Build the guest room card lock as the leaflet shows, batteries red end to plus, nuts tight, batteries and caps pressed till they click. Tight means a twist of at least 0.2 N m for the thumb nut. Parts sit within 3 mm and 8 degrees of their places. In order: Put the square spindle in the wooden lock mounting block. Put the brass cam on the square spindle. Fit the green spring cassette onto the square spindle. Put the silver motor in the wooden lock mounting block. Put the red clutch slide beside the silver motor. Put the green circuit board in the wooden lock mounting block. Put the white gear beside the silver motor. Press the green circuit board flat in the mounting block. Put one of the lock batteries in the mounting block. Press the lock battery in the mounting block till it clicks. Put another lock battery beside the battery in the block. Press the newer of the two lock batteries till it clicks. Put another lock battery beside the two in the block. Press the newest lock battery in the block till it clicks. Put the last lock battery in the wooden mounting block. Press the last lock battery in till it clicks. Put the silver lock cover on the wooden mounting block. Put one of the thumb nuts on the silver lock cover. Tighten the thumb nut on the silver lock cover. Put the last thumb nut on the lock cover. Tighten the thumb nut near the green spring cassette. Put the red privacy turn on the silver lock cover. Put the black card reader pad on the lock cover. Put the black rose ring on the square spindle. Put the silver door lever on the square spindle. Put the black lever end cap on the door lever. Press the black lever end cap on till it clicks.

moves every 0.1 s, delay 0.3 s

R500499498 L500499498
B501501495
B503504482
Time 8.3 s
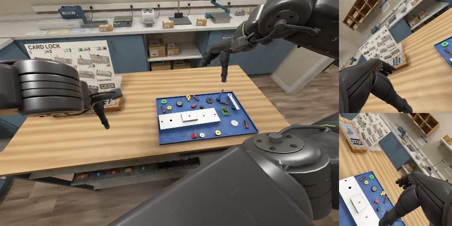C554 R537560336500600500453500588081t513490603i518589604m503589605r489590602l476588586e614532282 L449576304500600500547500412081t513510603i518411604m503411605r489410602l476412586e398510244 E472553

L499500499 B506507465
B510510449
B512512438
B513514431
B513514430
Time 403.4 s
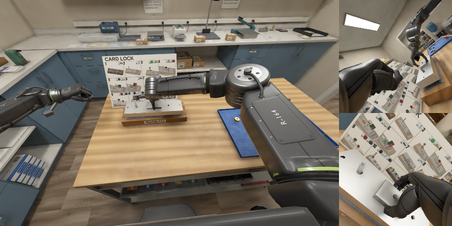C549 R479614364499600500489500599045t514511604i520568605m506568605r491536547l482536542e552550314 L409597357559573534433568470000t529446585i517465554m504466554r492468549l481468546e382562268 E495548

hold
R501498498
hold
R502498498t500525494
R502498498
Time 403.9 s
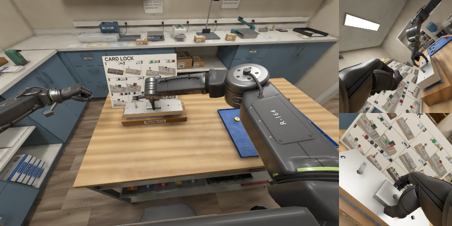C549 R479615364500600499488501599045t514511604i520568605m506568605r491536547l482536542e551550314 L409597357559573534433568470000t529446585i517465554m504466554r492468549l481468546e382562268 E495548

R501499498
hold
hold
hold
hold
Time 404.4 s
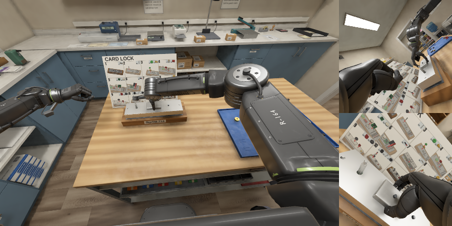C549 R479615364500600499489501599045t513511604i520568605m506568605r491536547l482536542e551550314 L409597357559573534433568470000t529446585i517465554m504466554r492468549l481468546e382562268 E495548

R502497499
hold
hold
R502498499
R502499499
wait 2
R501498498
R502498498
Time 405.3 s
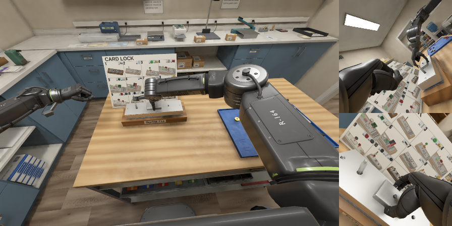C549 R479615364500600499489501599045t513511604i520568605m505568605r491536547l482536542e551551314 L409597357559573534433568470000t529446585i517465554m504466554r492468549l481468546e382562268 E495548

R502499498
hold
hold
hold
R501498498
R501499499
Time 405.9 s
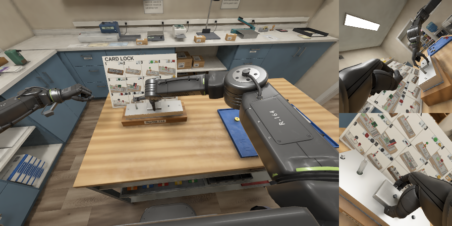C549 R479616364500600499489501599045t513511604i520568605m506568605r491536547l482536542e551551314 L409597357559573534433568470000t529446585i517465554m504466554r492468549l481468546e382562268 E495548

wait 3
R501500499t501519497i499490499m500491498
Rt500507500i500497500m500497500
Rt500499500i500501500m500501500
Rt500499500i500502500m500502500
Rt500499500i500502500m500502500
R501500499t500498500i500502500m500502500
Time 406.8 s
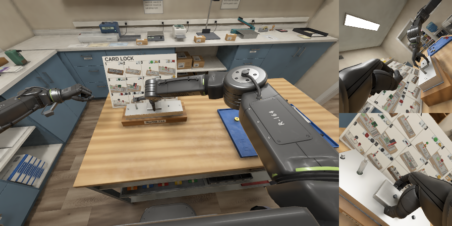C549 R479616365500600500489500599047t513510605i520569605m506569606r491536547l482536542e551551314 L409597358559573534433568470000t529446585i517465554m504466554r492468549l481468546e382562268 E495548

Rt500494500i500505500m500505500r500499501l500499501
Rr500500503l501497502
Ri500502500m500503500r500498505l500499503
Rt500499500r500499503l501498503
Rr500498503l500499505
Rt500501500r500499503
hold
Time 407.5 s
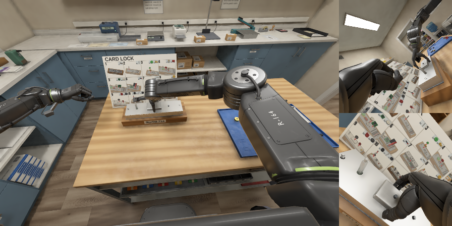C549 R479617365500600500488500599059t513503605i520575605m506575606r491535550l482533544e551551314 L409597358559573534433568470000t529446585i517465554m504466554r492468549l481468546e382562268 E495548

hold
R501496499r500500502l500500501
R501494499e497495500
R501491500 Le502504502
R501490500
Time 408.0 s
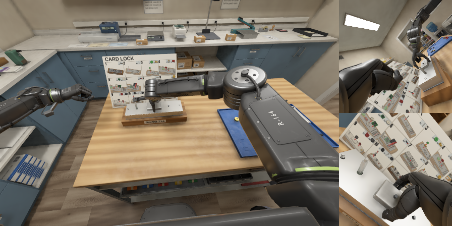C549 R479617364500600500488500599059t513504605i520574605m506575606r492533554l482532549e551551314 L409597358559573534433568470000t529446585i517465554m504466554r492468549l481468546e382562268 E495548

R502488500
R504486499
R504484499
R506483499
R514481498
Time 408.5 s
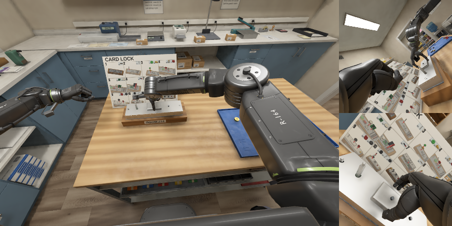C549 R479614365500600500488500599058t513504605i520574605m506575606r492533556l482532550e551550314 L409597358559573534433568470000t529446585i517465554m504466554r492468549l481468546e382564268 E495548

R523481498
R527482498e524487497
R526485498
R521488498
R516491498
